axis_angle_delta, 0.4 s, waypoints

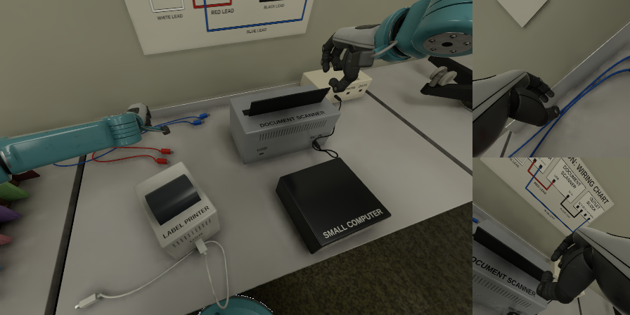R 584 -199 267, 26 5 -97, 95 17 26, 12, tips 17 28 106, 17 66 107, 7 43 74. L 679 297 40, 35 9 -93, -88 -32 -36, 24, tips 17 -49 121, 21 -88 125, 4 -88 125. Base. Head 0 52. Camera 192 0 492, 62 0 -79, 0 -100 0

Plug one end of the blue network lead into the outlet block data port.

right position: 0.0 0.0 0.0; gripper: 1.3; thumb: 0.0 0.0 0.0; index: 0.0 0.0 0.0; middle: 0.0 0.0 0.0
left position: 2.3 -12.6 2.3; rotation: -0.75 -0.14 -0.65 9.7; gripper: 2.3; thumb: 0.1 -0.2 0.0
base: 0.0 0.0 0.0
